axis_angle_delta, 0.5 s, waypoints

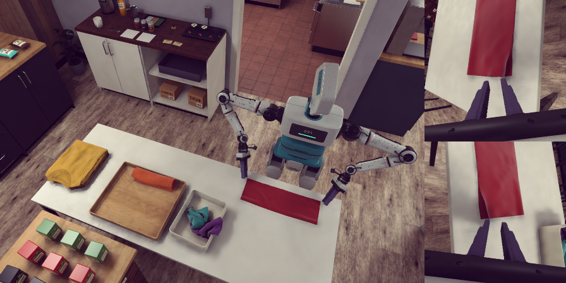R 304 -304 37, 62 30 -73, 78 -25 57, 27. L 311 233 38, 61 -31 -73, -79 -22 -57, 27. Base. Camera 1398 -112 1721, -59 -23 -77, -36 93 -1

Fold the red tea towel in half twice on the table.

right position: 2.9 -0.8 2.0; rotation: -0.57 0.79 0.22 11.2; gripper: 1.8
left position: 2.9 0.8 1.8; rotation: 0.55 0.80 -0.24 11.2; gripper: 1.7
base: 0.0 0.0 0.0
